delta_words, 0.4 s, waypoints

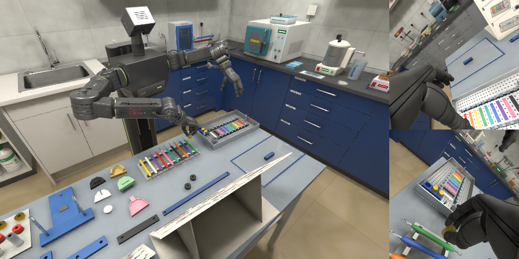R -25 552 709, 2 100 1, 87 -2 50, 8, tips 12 28 104, 21 46 105, 5 51 105, -8 33 49, -18 34 44. L 176 418 876, 0 100 0, -73 0 68, 81, tips 13 10 103, 18 -89 104, 3 -90 105, -11 -90 102, -24 -88 86. Base. Camera 647, 0 60 80, 100 0 0

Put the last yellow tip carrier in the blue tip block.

R right 48 down 14 away 118 tipaway 1 ccw 3 tipright 1 close 8t502512496i498494497m500494497r500501499l500500499 L right 0 tipaway 0
